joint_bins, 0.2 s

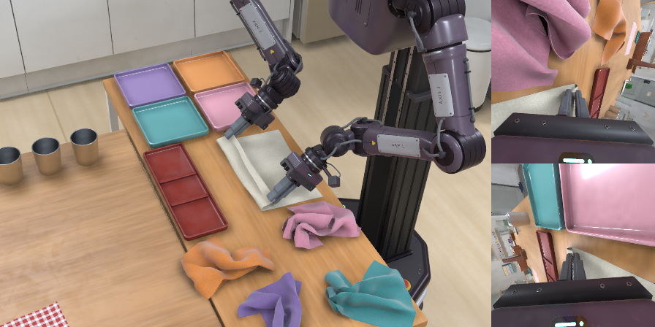R joints 53 30 -144 102 68 -66 -17, 374 -138 27, 77 -1 -64, -64 0 -77, 2. L joints 1 39 -78 104 56 -38 -56, 372 130 28, 77 -1 -64, 64 0 77, 7. Torso joints 790. Base. Camera 1023 1300 1339, -33 -67 -67, -91 42 3

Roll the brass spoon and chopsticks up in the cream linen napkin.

128 128 128 128 128 128 128 5 128 128 128 128 128 128 128 12 128 128 128 128
